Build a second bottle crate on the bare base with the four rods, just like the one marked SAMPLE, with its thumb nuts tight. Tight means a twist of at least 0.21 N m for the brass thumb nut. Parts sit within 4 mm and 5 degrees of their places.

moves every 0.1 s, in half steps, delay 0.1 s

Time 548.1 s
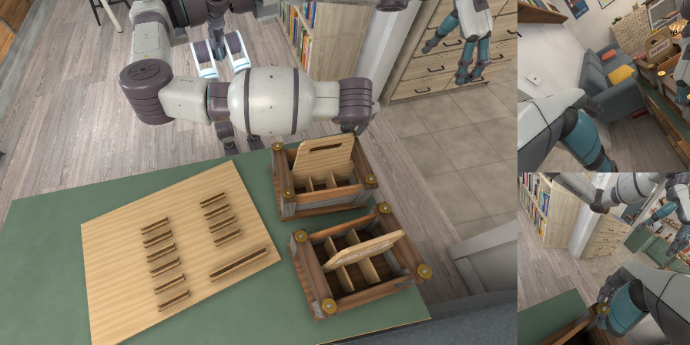C560 R556650373501600501578499562019t521537652i534575654m508577654e428595365 L616618403500600500466500594119t521514652i530370654m506370654e617628521

R498496503502538497500e462462499
R499496502501526498500
R497498501501522498500
R497498501501522498500
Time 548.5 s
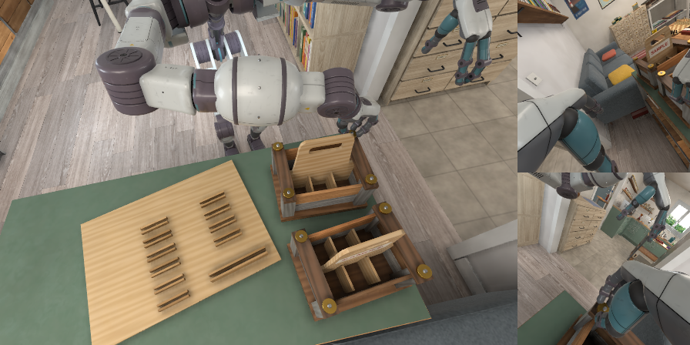C560 R556650374501600502592498538017t523538652i534574653m508577654e421586364 L616618403500600500466500594119t521514652i530370654m506370654e618628521

R497498501500522500500t502529489m500481492
R497498501500528500500
R497498501499542502500e495420520
R497498498499552502500
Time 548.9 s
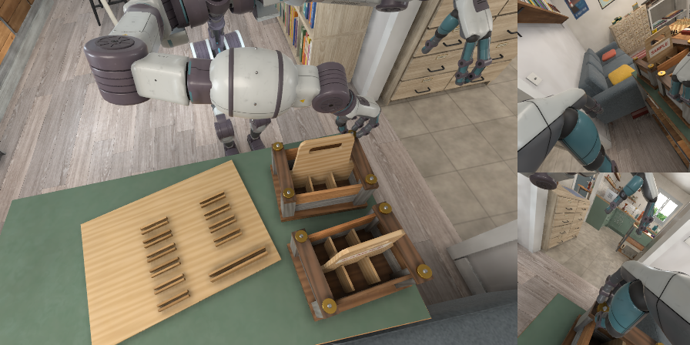C560 R556650374502600502598498519017t523539652i534575653m508578655e418580365 L616618403500600500466500594119t521514652i530370654m506370654e618628521

R495498497499552502500e505412531
R497500498499540502500e507450520
R499502497498520503500t500527490m499479490e511484509
R499502497498506503500e506500501
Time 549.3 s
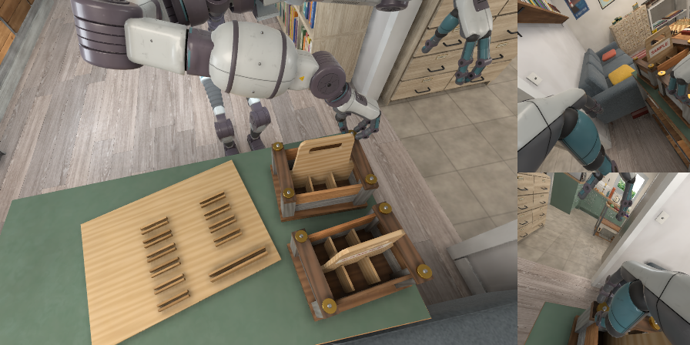C560 R556650374501600501599499486017t523540652i534575654m508579655e420563371 L616618404500600500466500594119t521514652i530370654m506370654e617628522

Re504502500
R497502498497502501500
hold
R498502496
